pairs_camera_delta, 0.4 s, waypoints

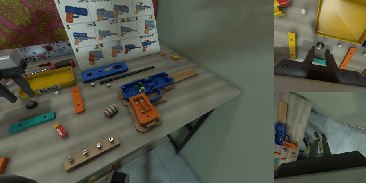R 322 -65 130, 0 71 71, 89 32 -32, 15. L -339 11 326, 0 71 71, 89 -32 32, 34. Base. Head 12 45. Camera 288, 0 -71 -71

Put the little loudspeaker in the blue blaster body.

R: position x=+0 y=+0 z=+0 | L: position x=+0 y=+22 z=+22 rotation rx=+0.0 ry=-0.1 rz=+0.1 | base forward=+0 left=+0 turn_left=+0.0
